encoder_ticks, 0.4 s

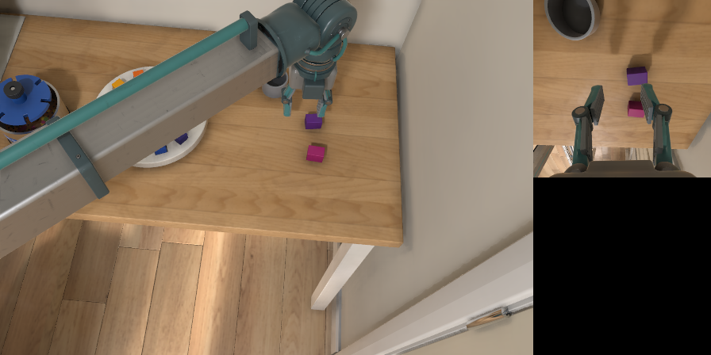R joints 48 90 241 247 0 -90 -52, 683 -704 65, -1 1 -100, 7 -100 -1, 48. Torso joints 605. Base. Camera 185 -641 801, 43 -1 -90, 7 -100 4
2595,3070,241,247,2048,1020,1455,48,605,0,0,2048

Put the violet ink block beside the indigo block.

2602,3063,251,256,2047,1028,1397,48,605,0,0,2048
